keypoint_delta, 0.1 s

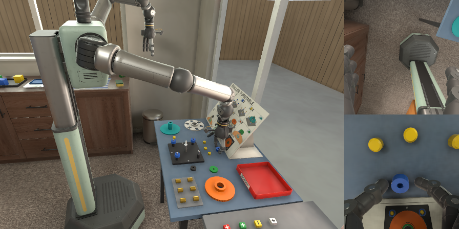R 276 678 866, -1 100 -1, -16 1 99, 37, tips 0 -29 145, 23 103 129, 0 27 146, -23 102 129. L -139 280 1367, 0 100 0, 34 0 -94, 126, tips 0 76 145, 23 -74 147, 0 -74 147, -23 -74 147. Base. Camera 696, 2 48 88, 100 -4 0

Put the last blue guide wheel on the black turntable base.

R500501499499500505500500496t500502500i500500501m500499501r500500500 L500500500 B500500500
